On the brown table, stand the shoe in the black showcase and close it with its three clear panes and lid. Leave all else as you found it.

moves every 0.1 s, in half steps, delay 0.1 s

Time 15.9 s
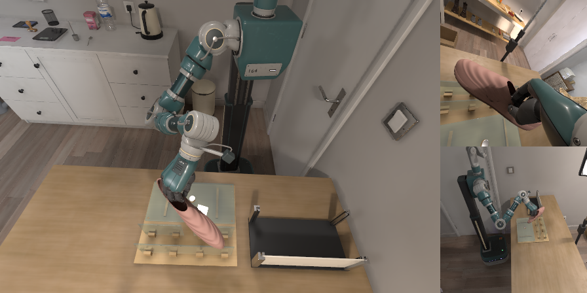C550 R484643318500600497444498417000t516544622i522556625m505554624r488553620l473552609e453639395

R625500493498468498500e552508461
R624500491498468498500e552504461
R625498493498468498500
R625498493498468498500
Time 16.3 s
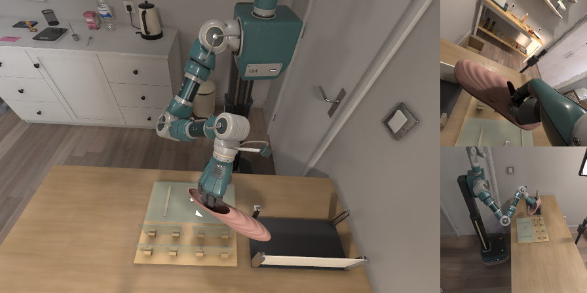C550 R510644316500600497465497406000t516544622i522556625m505554624r488553619l473552609e465641386

R625498493498466498500
R625498493498468498500
R625498493496468499500
R623500493496468499500
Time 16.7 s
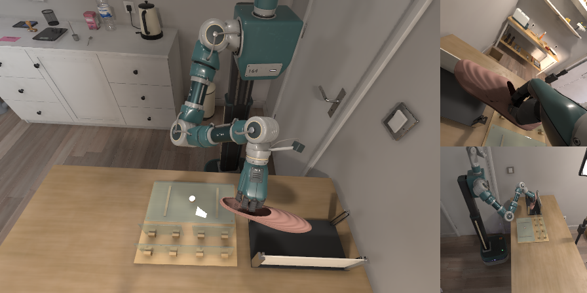C550 R537644314502600496488496401000t516544622i522556625m505554624r488553619l473552609e480641379

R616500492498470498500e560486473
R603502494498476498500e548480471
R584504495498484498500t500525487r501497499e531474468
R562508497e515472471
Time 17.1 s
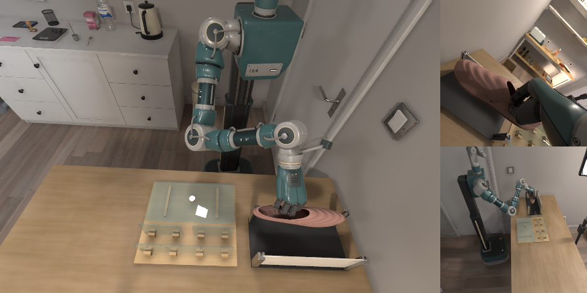C550 R561644312502600495509495401000t516544622i522556625m505554624r488553619l473552609e493638372

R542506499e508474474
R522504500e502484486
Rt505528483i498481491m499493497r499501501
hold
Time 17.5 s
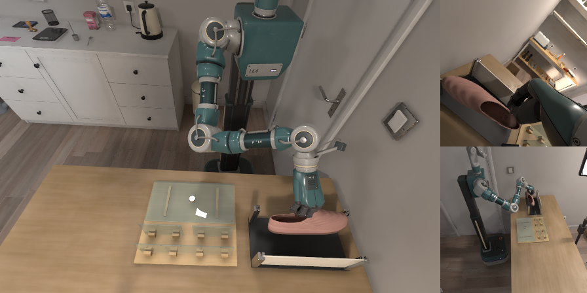C550 R571646311503600495512494401000t514548621i522552624m505551623r489550619l473552609e496633367

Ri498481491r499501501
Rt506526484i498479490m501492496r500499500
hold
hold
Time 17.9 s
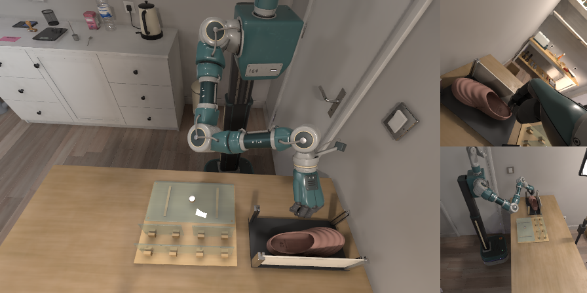C550 R571646311503600494512494401000t514550620i521553625m503550623r488551620l473552609e495633367

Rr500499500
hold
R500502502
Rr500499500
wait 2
